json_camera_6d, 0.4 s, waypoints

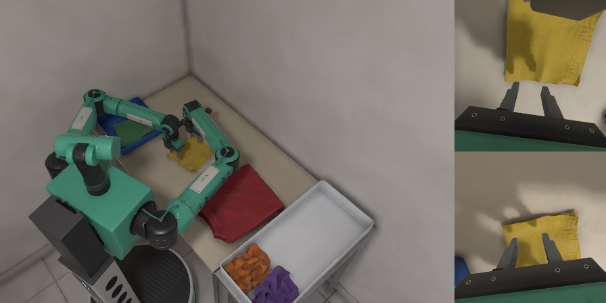R -163 -72 1933, 1 62 78, 73 53 -43, 45. L -258 6 1864, 1 62 79, 73 53 -43, 42. Base. Camera 1543, 0 -61 -79
{"right": {"position": [-0.163, -0.072, 1.933], "rotation": [0.688, -0.572, 0.447, 0.726, 0.535, -0.433], "gripper": 0.045}, "left": {"position": [-0.258, 0.006, 1.864], "rotation": [0.686, -0.576, 0.445, 0.728, 0.535, -0.430], "gripper": 0.042}, "base": [0.000, 0.000, 0.000]}

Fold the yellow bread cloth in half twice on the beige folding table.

{"right": {"position": [-0.198, -0.091, 1.965], "rotation": [0.687, -0.576, 0.443, 0.726, 0.538, -0.428], "gripper": 0.044}, "left": {"position": [-0.290, -0.012, 1.898], "rotation": [0.683, -0.581, 0.442, 0.730, 0.535, -0.425], "gripper": 0.042}, "base": [0.000, 0.000, 0.000]}
